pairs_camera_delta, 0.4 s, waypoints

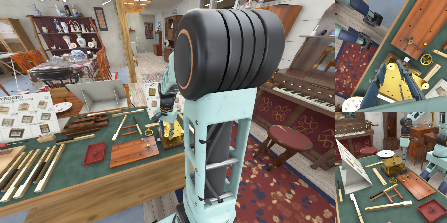R -7 134 646, -1 81 59, -91 -25 32, 39. Base. Camera 603, 0 -81 -58

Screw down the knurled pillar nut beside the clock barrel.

position x=+0 y=+0 z=+1 rotation rx=+0.0 ry=-23.1 rz=-16.4 | base forward=+0 left=+0 turn_left=+0.0
